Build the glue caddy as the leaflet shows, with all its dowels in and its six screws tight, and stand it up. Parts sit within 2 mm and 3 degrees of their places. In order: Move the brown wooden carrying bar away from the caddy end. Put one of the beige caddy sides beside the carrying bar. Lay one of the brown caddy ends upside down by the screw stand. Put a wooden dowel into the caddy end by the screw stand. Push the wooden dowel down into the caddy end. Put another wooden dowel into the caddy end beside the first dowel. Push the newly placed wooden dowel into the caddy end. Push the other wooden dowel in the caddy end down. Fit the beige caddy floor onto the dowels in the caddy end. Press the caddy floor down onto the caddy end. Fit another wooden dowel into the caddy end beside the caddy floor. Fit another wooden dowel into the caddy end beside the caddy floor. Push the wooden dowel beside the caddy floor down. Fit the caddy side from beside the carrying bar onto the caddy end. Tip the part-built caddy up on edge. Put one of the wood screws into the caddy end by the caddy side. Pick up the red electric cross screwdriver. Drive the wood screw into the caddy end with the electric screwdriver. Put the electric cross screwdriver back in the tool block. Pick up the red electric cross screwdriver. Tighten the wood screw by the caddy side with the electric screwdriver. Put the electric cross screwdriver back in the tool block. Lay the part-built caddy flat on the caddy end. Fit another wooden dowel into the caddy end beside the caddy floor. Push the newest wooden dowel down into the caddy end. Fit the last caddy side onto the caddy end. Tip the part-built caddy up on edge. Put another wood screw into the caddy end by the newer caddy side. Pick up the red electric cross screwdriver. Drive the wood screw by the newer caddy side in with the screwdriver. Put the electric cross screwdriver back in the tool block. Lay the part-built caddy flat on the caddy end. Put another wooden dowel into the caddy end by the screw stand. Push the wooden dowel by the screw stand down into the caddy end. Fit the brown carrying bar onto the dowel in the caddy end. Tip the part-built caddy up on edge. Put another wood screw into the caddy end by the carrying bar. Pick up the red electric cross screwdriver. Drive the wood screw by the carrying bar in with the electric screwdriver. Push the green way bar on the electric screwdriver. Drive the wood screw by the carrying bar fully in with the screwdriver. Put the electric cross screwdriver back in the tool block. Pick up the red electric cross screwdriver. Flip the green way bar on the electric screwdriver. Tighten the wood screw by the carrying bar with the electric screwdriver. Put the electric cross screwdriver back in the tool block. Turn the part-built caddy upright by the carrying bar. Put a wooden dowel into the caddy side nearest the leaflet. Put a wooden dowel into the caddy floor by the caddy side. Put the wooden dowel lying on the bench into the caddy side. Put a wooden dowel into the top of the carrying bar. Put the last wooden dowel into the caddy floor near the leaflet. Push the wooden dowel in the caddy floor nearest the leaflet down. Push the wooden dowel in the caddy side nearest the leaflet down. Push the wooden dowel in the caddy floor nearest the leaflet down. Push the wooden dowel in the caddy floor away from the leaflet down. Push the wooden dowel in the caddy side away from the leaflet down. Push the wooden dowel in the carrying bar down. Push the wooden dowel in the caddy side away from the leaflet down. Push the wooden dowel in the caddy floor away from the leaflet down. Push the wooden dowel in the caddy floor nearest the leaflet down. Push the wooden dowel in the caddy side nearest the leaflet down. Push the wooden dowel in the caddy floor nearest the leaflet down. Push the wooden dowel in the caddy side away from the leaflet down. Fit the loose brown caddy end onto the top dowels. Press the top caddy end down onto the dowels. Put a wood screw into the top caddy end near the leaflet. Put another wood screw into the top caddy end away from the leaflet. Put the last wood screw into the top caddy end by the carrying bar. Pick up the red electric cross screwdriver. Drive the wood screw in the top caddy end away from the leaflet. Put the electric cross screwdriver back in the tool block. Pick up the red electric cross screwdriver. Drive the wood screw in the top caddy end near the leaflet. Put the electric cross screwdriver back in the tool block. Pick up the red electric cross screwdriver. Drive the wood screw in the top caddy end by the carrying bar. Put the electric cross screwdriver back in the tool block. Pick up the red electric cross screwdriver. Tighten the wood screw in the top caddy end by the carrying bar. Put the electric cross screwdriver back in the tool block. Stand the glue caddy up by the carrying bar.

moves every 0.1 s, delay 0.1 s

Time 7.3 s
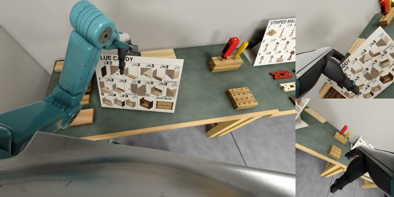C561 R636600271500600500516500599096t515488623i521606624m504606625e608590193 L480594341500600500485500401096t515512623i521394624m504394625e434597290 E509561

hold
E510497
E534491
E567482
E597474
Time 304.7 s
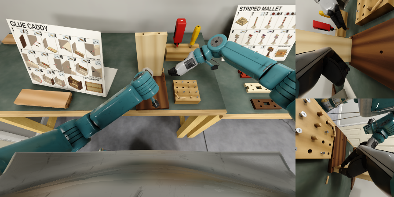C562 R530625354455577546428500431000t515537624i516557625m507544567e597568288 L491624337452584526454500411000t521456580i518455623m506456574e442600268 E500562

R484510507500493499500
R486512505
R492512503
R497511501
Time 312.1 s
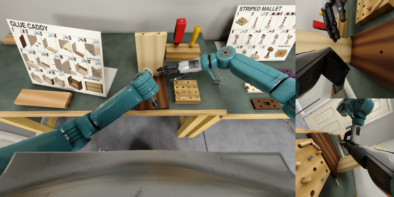C562 R534625349460586533408464482010t557594582i520618618m504622622e605572280 L491624337452584526454500411000t521456580i518455623m506456574e442600268 E500562

Rt472463494i500463498m503464457
Rt480476493i501486497
Rt490490495i500496499m500498493
Rt494495498i501496499m500500495
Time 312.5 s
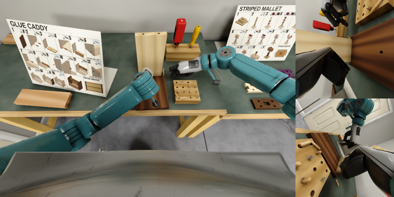C562 R534625349460586533408464482000t525548582i517552626m506544579e605572280 L490624337452584526454500411000t521456580i518455623m506456574e442600268 E500562

R499500501499501500500t497497499i501496499m500500496
R498500502498504501500e501497501
R496499503496507502500
R495499504494510503500
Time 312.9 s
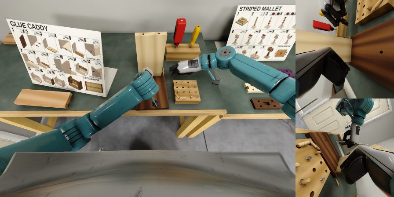C562 R533625349460586533408463485000t521545580i517549625m506544575e605571280 L490624337452584526454500411000t521456580i518455623m506456574e442600268 E500562

R494500504493512503500
R494500505492513503500
R495500506492513503500
R495500506493512503500
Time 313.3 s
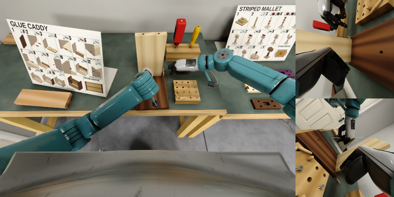C562 R531625351462588530409458507000t521545580i518548624m506544575e605571280 L491624337452584526454500411000t521456580i518455623m506456574e442600268 E500562

R495500505493512503500
R494499504493513504500
R494499504493513504500
R495499504493512503500
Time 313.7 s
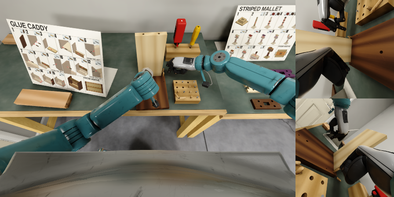C562 R529625353463589527415456529000t521545580i518548624m506544575e606571280 L491624337452584526454500411000t521456580i518455623m506456574e442600268 E500562

R494499505492512503500e501488508
R494499505492513503500
R494500505492513503500
R494500506493512503500
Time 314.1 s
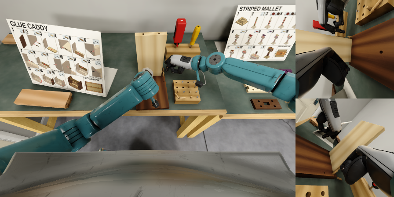C562 R526625355464590523424457549000t521545580i518548624m506544575e606565284 L490624337452584525454500411000t521456580i518455623m506456574e442600268 E500562

R494502506494510502500
R495507505496507501500
R496510504498504501500
R497511502
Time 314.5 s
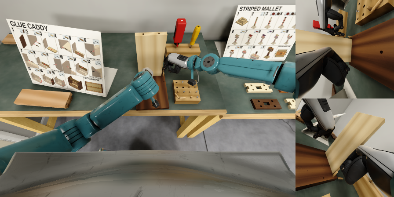C562 R524626357464591521432459561000t521545580i518548624m506544575e604560288 L490624337452584526454500411000t521456580i518455623m506456574e442600268 E500562

R499508502
R499504501
hold
hold
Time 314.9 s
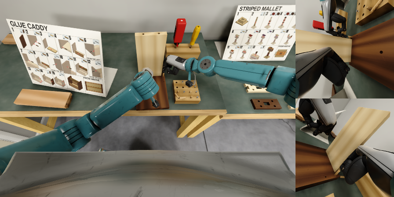C562 R523629358463591521433459562000t521545580i518548624m506544575e602564287 L490624337452584526454500411000t521456580i518455623m506456574e442600268 E500562

hold
R500502500
R501504500
R501505500
R501505500
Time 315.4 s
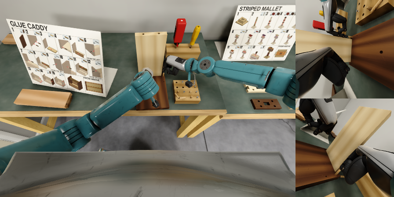C562 R523630358463591521433459562000t521545580i518548624m506544575e601566287 L491624337452584526454500411000t521456580i518455623m506456574e442600268 E500562

R500504500
R500505500i500498500
R501505500
R501506499i500499500
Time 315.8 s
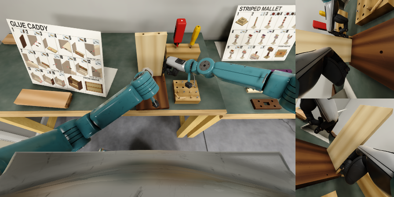C562 R523632358463591521434458562000t521545580i517548625m506544575e601568286 L491624337452584526454500411000t521456580i518455623m506456574e442600268 E500562

R501509499i499501500
R501511498
R501512498
R501513499i499502501
